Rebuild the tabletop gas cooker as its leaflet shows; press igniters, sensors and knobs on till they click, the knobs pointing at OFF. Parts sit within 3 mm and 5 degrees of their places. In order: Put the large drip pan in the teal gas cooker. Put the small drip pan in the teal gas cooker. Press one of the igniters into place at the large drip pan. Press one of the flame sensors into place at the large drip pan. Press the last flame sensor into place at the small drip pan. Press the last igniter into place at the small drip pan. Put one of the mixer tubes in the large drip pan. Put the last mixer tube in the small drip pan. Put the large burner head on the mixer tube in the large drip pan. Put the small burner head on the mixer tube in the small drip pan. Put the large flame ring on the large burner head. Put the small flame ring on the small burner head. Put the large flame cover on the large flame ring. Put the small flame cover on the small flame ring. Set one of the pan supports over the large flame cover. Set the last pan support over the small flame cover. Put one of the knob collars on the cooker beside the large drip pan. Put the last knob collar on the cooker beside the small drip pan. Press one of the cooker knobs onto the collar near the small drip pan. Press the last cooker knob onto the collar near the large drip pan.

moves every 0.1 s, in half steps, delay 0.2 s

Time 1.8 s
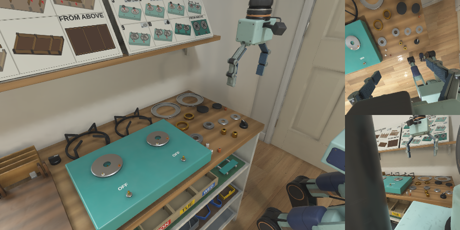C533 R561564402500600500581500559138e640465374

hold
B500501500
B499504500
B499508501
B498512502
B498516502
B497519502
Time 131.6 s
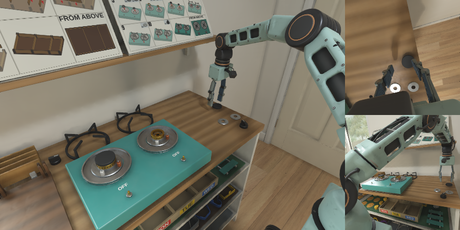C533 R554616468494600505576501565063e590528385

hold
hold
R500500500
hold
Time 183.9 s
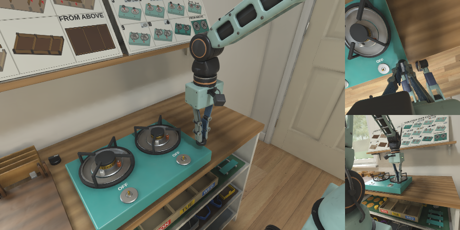C533 R522600376500600500581500558011e578486324

R454504459499490502500
R474506476
R488506489500498500500
hold
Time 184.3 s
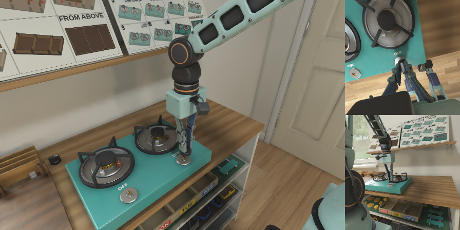C533 R510600365500600500576500565011e574487323

hold
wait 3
R498506501
R498510501
R500516500
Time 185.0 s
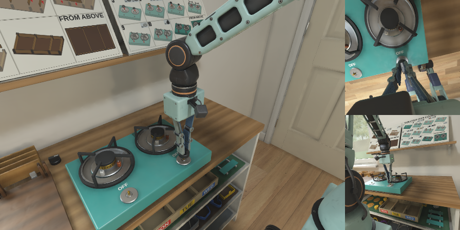C533 R509601364500600500575500566011e573487323

R502518499
R500520500
R499518498
R499510498
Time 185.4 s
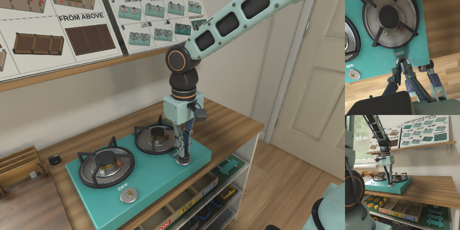C533 R509604364500600500575500566011e572487324

hold
R500502500
R502498499
hold
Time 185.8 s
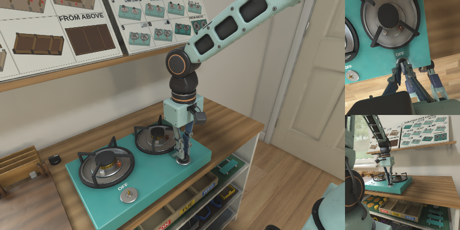C533 R509606364500600500575500566011e571488325

hold
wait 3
R500498500500500500514
R500498500500500500511
R500498500
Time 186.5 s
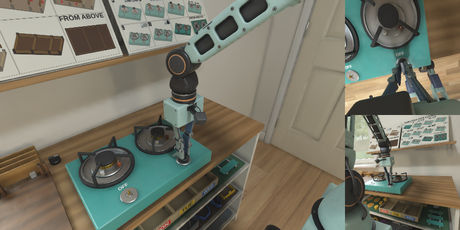C533 R509606364499600500575500566011e572488325

hold
hold
hold
R496480499
R490460501501498502500
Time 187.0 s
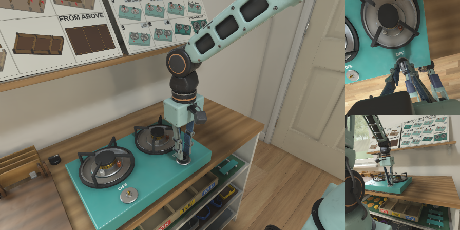C533 R509605364499600500575500566022e572488325

R470450503502494506500
R446450508503490510524
R424454510506484513500
R410462512509480516500
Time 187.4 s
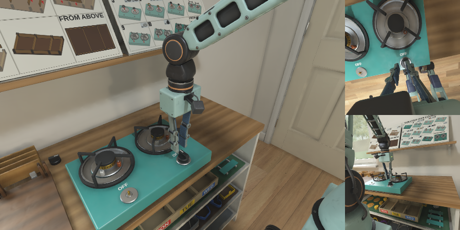C533 R504597364496600501573502568022e573487323

R400474513510480518500
R396482516508480519500
R400488513508482519500
R401490511508482521500
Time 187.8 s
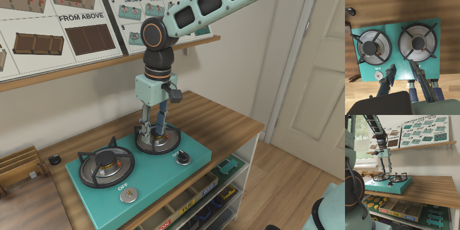C533 R481589368483598505560506579046e567490327

R403496510508480521500
R402502513510480520500
R401508511510480520500
R402514508508480521500
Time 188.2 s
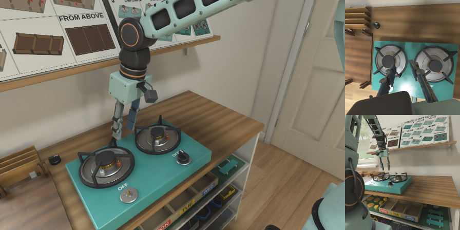C533 R462587370470595507549509587046e560493330

R401520511508480521500
R399526511508480521500
R401532511508480519500
R400538515510480520500
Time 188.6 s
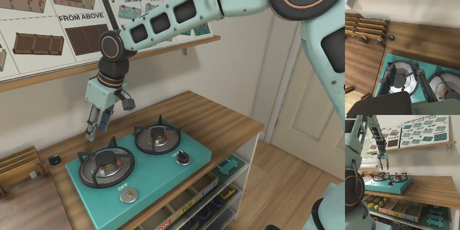C533 R440591372456590508534508594046e550501336

R398544516510480520500
R400546513508482521500
R398550514508482521500
R404550514508482521500
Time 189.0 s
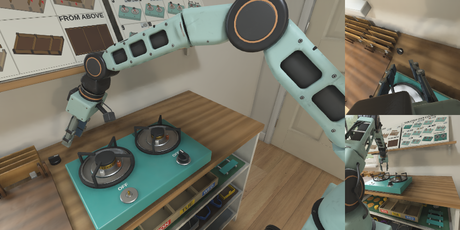C533 R418599375444583506518506598046e538514343

R420550511507484517500
R443546511506488513500
R468540505503492510500
R486534502
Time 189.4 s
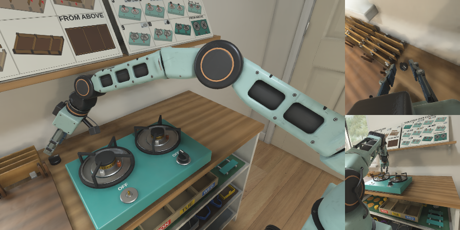C533 R399610377434575502505502600046e527534350

R496518501
R500506500
hold
hold
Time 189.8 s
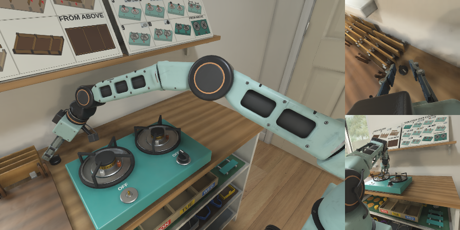C533 R395615378432573501502501600046e524542351

hold
R499500498
R499500496
R498500494
hold
R499500498
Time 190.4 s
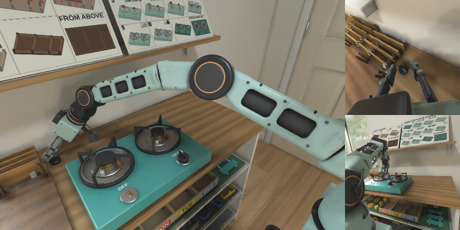C533 R395616377432573501502501600046e524541351

hold
R499500498
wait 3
R499516498
R501530498
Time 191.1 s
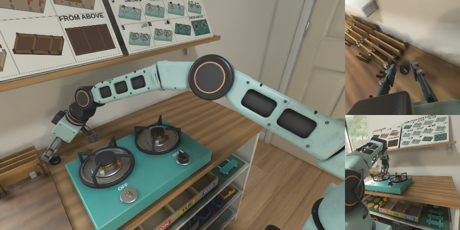C533 R395616377432573501502501600046e524541351

R501534498
R502526501
R501514502
R500506500502500501460
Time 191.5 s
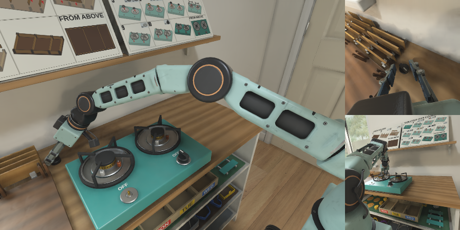C533 R395620376432573501502501600046e524543351

R500500500502500501460
R500502500500500500460
R499500502500500500461
R500502500
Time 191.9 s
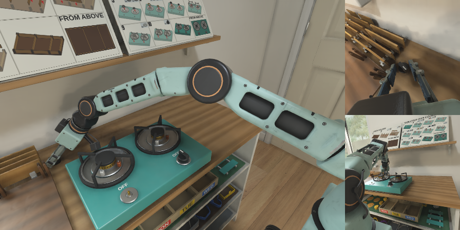C533 R395622376431573501502500600035e524544352

hold
hold
hold
hold
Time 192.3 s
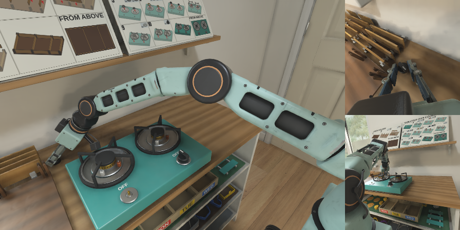C533 R395622376431573502502500600034e524544352

R504486501
R511470503
R520452504
R526450505
R520466503
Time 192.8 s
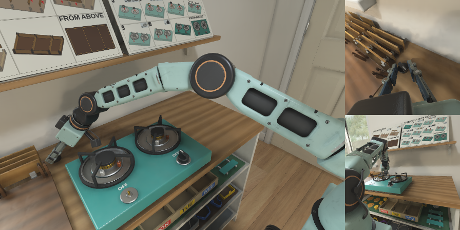C533 R397618377431573502502500600034e525541352

R507488502
hold
hold
R509486495
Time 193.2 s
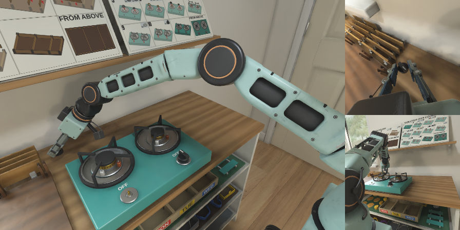C533 R400612377431573501502500600034e529534353

R520472490
R539458478
R553456467499500498500
R560452463
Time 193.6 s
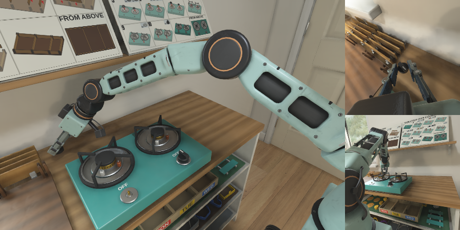C533 R403608376431572502502500600034e531530352

R565450460498498499500
R568452457498488499500
R568456457499474498500
R566466457499454496500
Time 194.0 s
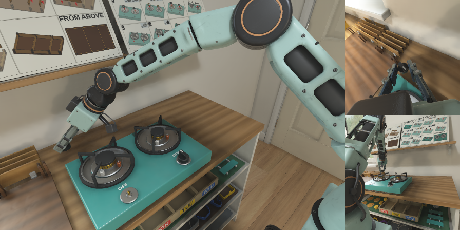C533 R419596366431572500500500600034e546511349

R565472458499438498500
R567478459498430499500
R568480457496426501500
R566488457496426501500
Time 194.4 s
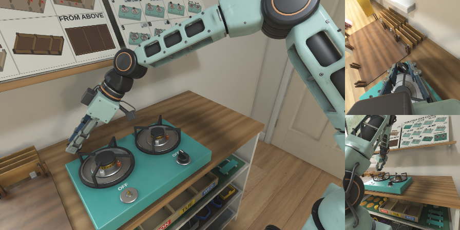C533 R432591358436574477466500594034e557509358

R567496459498428501500
R567502459498430501500
R568508457498428499500
R570514456498428499500
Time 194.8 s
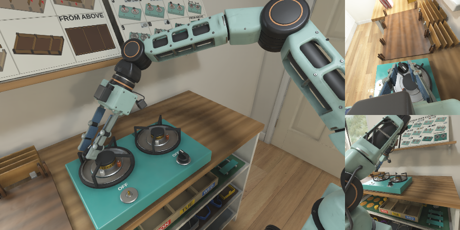C533 R449588347460573444419500558034e562521372

R570520456499430498500
R569528458500430500500
R561534465499438498500
R544540474499454498500
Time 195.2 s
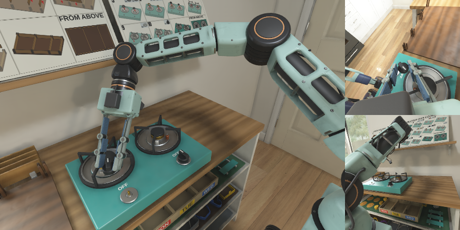C533 R463592339489573433401500516034e558527374

R530542481499470498500
R516536491500486500500
R506530498500494500500
R501516502
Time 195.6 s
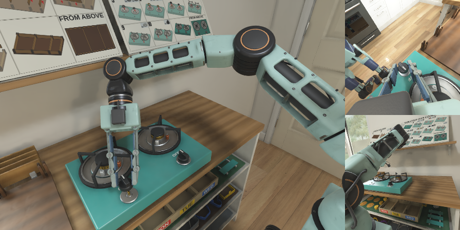C533 R471600333511573432401501486034e551534374

hold
hold
hold
hold
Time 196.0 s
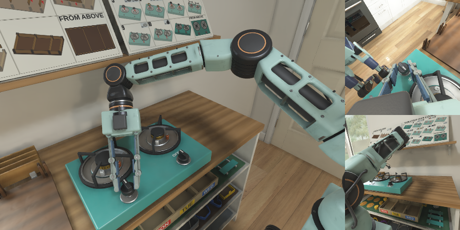C533 R472603333511573432401501484034e550536375

R500504500
R500510500
R500516500
R500518500
R500518500
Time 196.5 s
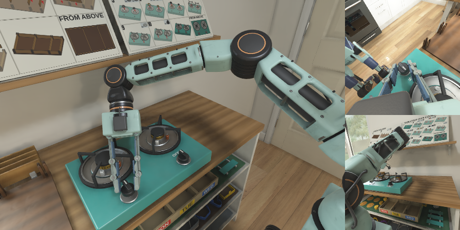C533 R472605333511573432401501484034e550536375

R500516500
R500510500
hold
R500504500
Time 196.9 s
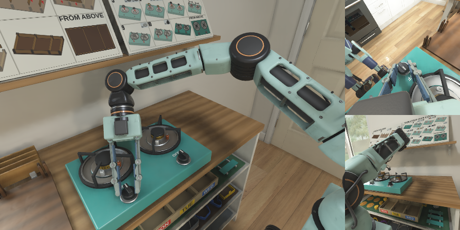C533 R472607333511572432401500484034e550538376

R500500500
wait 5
R500498500500502500514
R500498500500502500511
hold
hold
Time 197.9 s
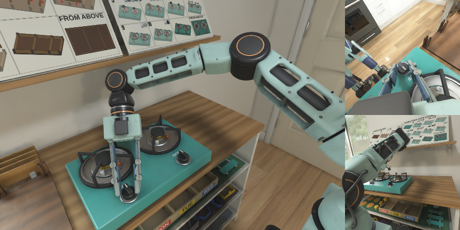C533 R472607333511573432401500485035e550537376

hold
hold
R500484500
R502464499
R508450493e512480498
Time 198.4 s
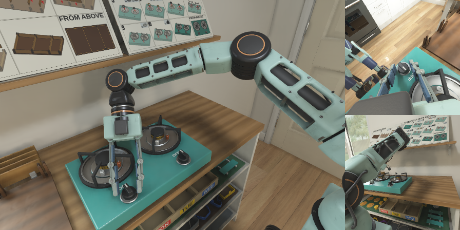C533 R472607333511573432401500485046e550537376

R518444482
R533442465
R544440451499498498524
R542446452
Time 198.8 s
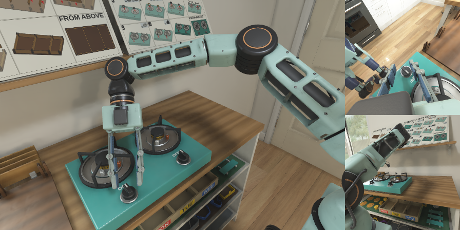C533 R473597331510573432401500485046e553532375

R532452459
R520460475
R507470489
R501484498
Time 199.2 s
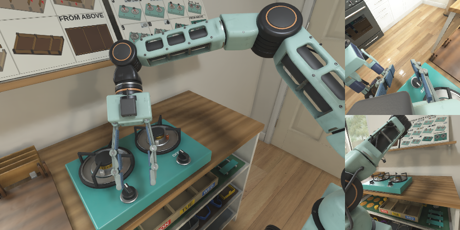C533 R482585321511573432401501485063e562521372

R500494500
hold
hold
hold
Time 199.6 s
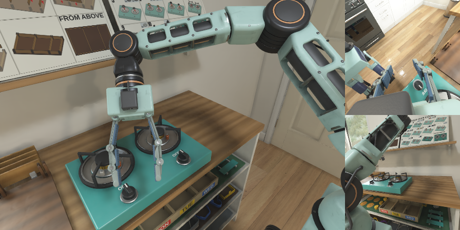C533 R483581320511573432401501484070e563519371

hold
hold
hold
hold
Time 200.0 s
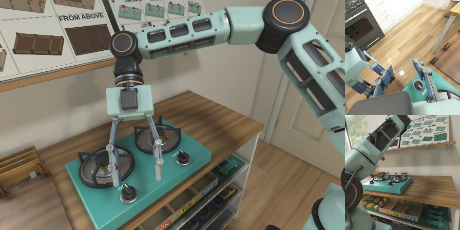C533 R483581320512572432401501484070e562519371

hold
hold
hold
hold
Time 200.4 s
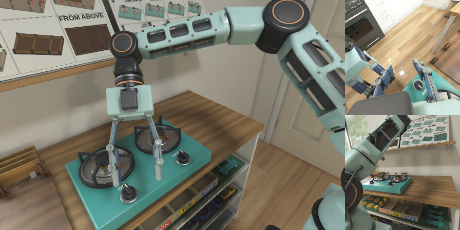C533 R483581320512572432401501484070e562519371

done
